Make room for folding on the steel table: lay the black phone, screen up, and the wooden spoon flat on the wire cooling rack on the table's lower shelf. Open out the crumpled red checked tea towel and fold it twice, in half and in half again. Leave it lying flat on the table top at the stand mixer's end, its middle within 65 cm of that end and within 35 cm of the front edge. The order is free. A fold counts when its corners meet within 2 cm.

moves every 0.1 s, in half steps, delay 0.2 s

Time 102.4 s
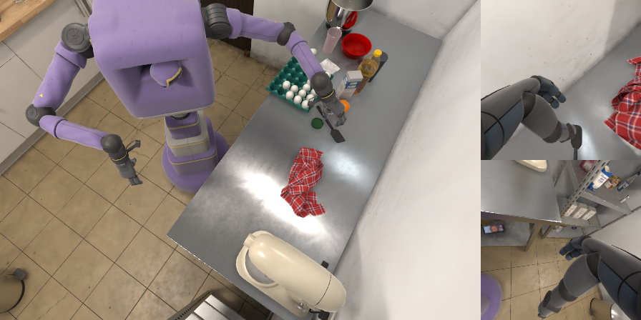C568 R388773348493596528520529406083t517489604i526592607m507592607e315717384 L601754403509599494416511554043t517489606i526431607m507431607e549716489

hold
hold
R499504502e501506498 L497502501e499512497
R499516502e501518498 L497514501e494534493
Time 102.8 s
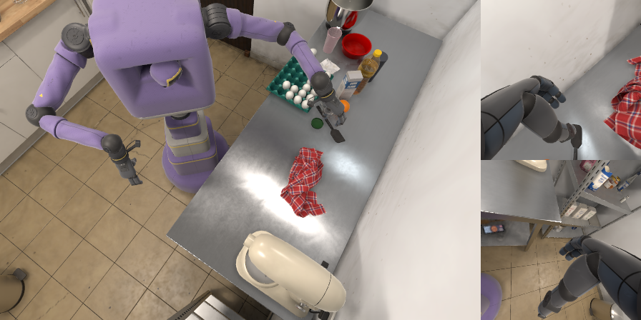C568 R388773348493596528520529406083t517489604i526592607m507592607e315717384 L601754403509599494416511554043t517489606i526431607m507431607e549716489

R497530503e501530498 L497528501e493556492
R497540503e499540497 L497538501e491566491
R497550501e501548498 L497550503e491570491
R497550501e501548498 L497550501e491566491
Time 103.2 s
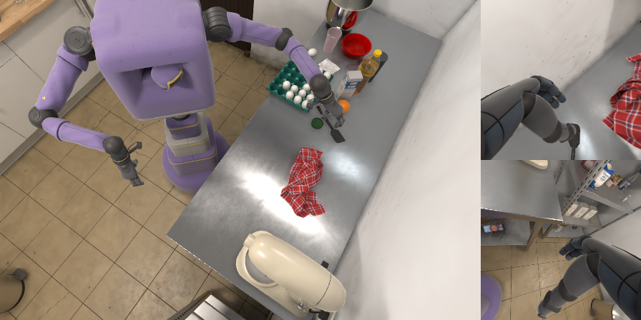C568 R388779348493596528520529406083t517489604i526592607m507592607e315723384 L601760403509599494416511554043t517489606i526431607m507431607e548727487

R497544501e502544496 L497544501e493560492
R497540501e500542496 L497538503e494556493
R497538501e500542496 L497536503e495554491
R497540503e500542496 L497538501e495554491
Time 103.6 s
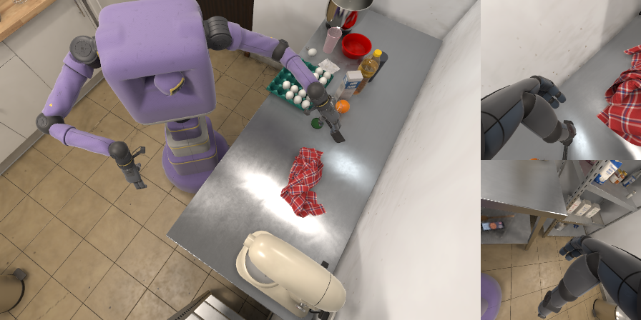C568 R388790348493596528520529406083t517489604i526592607m507592607e315732383 L601771403509599494416511554043t517489606i526431607m507431607e546740486

R497538503e500542496 L497538501e497552492
R499540502e500544496 L497540501e495554491
R499538502e500544496 L497538501e495554491
R499540502e500544496 L497538501e495554491
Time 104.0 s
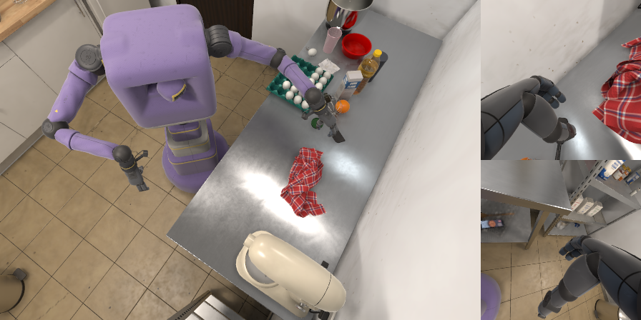C568 R388799348493596528520529406083t517489604i526592607m507592607e315742382 L601780403509599494416511554043t517489606i526431607m507431607e545752485

R497538501e500542496 L497536503e495554491
R497536501e498542495 L497534503e493554490
R497530503e498538495 L499528502e494552489
R498518504e499530493 L499518502e497546488
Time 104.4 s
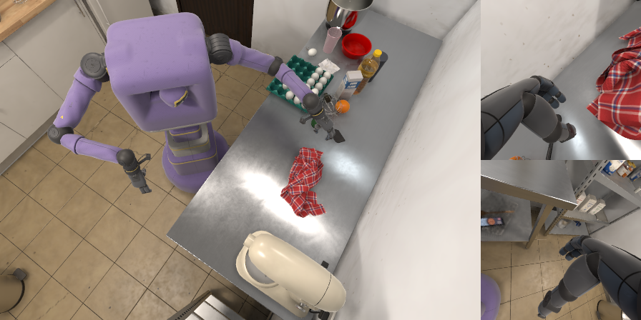C568 R388808348493596528520529406083t517489604i526592607m507592607e314751382 L601789403509599494416511554043t517489606i526431607m507431607e543764484

R499504502 Le496526489
L497496503
hold
hold
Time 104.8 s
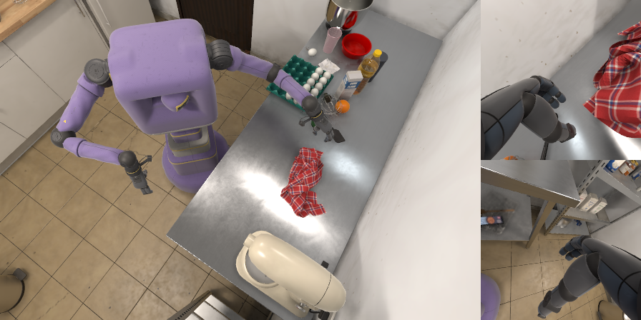C568 R388810348493596528520529406083t517489604i526592607m507592607e314754381 L601791403509599494416511553043t517489606i526431607m507431607e542770482

hold
L503506479503500503500t500499500i500502500m500502500
L507512459506500507500t500495500i500503500
L510514448507500510500i500505500m500505500
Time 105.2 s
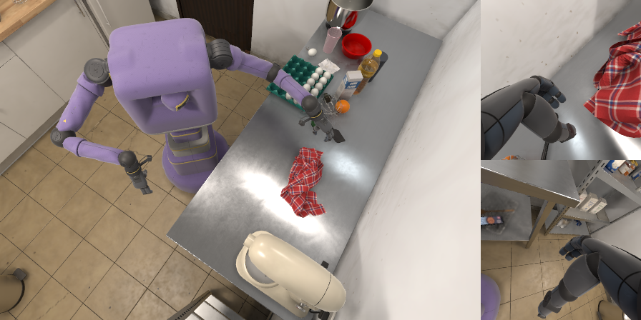C568 R388810348493596528520529406083t517489604i526592607m507592607e314754381 L601792401508600495416510554042t517489606i526431607m507431607e543770480

L509516445507500510500i500503500m500501500
L506522452503500508500i500502500m500502500
L505530465502502505500t500497499i500503499m500502499
L502536481t500501500i500501500m500501500
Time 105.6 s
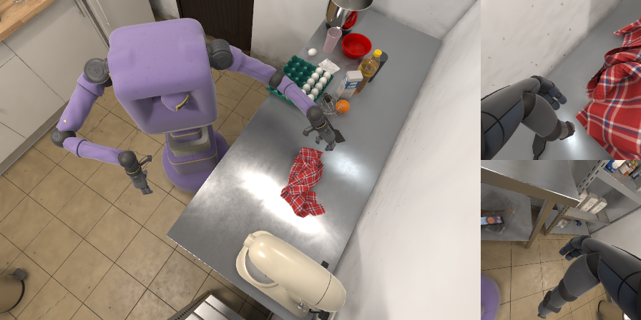C568 R388810348493596528520529406083t517489604i526592607m507592607e314754381 L603796390501600499416501554034t517484606i526435607m507435607e546767467

L499534493500500500500t500501500
L498520499t500501500
hold
hold
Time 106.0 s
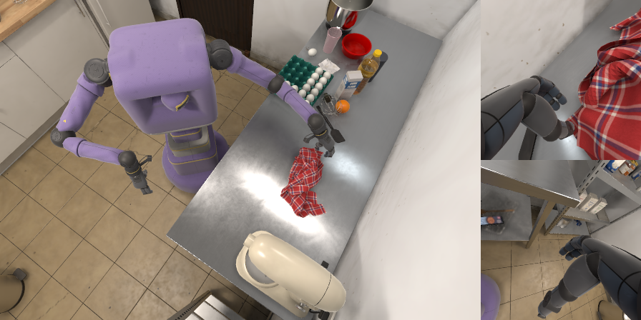C568 R388810348493596528520529406083t517489604i526592607m507592607e314754381 L603804387500600500416500554033t517484605i526436607m507436607e544769463

hold
L498504504
L498512504
L501516503
L501514503
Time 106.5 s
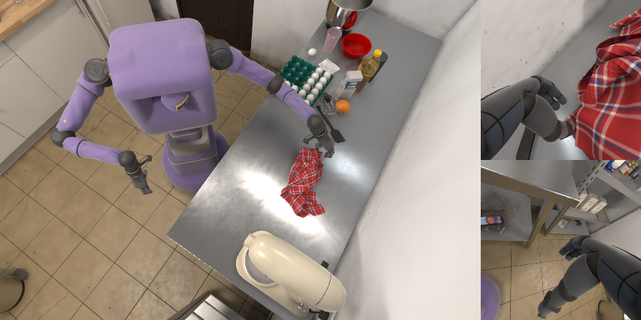C568 R388810348493596528520529406083t517489604i526592607m507592607e314754381 L604805387500600500416500554033t517484605i526436607m507436607e544769463

L499506502
hold
hold
L497498503
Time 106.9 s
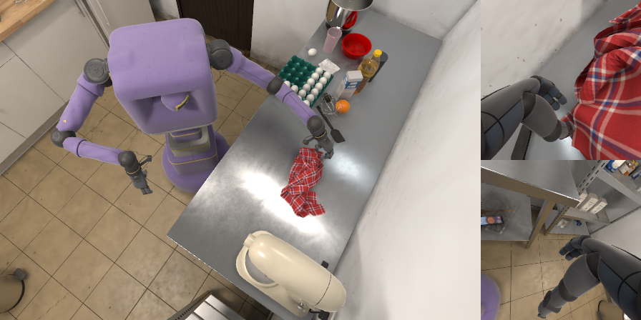C568 R388810348493596528520529406083t517489604i526592607m507592607e314754381 L604808387500600500416500554033t517484605i526436607m507436607e544770463

L498502504
L499506502
L497508501
L497508501
L498508504
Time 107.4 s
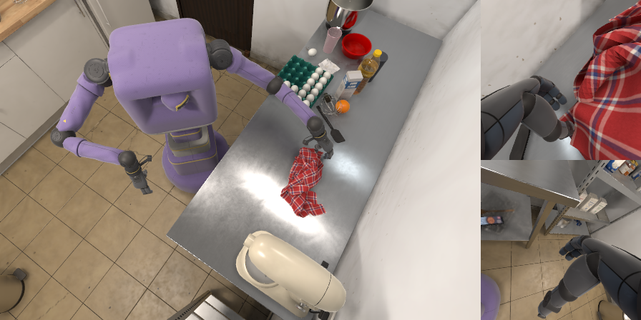C568 R388810348493596528520529406083t517489604i526592607m507592607e314754381 L604809387500600500416500554033t517484605i526436607m507436607e543770463

L498506504
L499508502501498498500
L499508502
L497506501
